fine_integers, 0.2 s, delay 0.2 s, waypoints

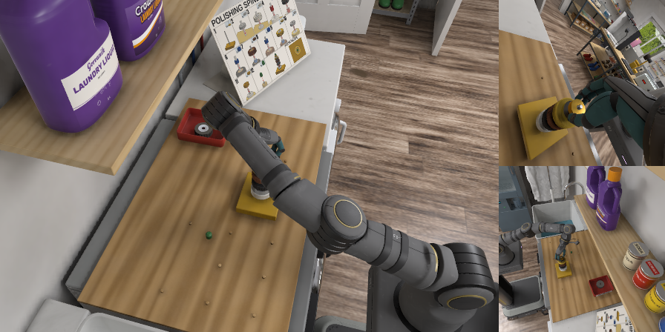R 484 -223 185, 0 0 -100, -86 -51 0, 25, tips 14 21 104, 21 58 105, 6 58 105. Base. Camera 391 407 902, 13 -63 -76, -97 -23 3
48423,-22271,18489,27259,-15561,56,2458,1373,2060,10417,2063,5769,10488,554,5786,10503,0,0,0

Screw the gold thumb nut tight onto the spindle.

48458,-22210,18525,27525,-15079,56,989,1423,2811,10267,1913,5370,10388,554,5436,10353,-8,24,-1
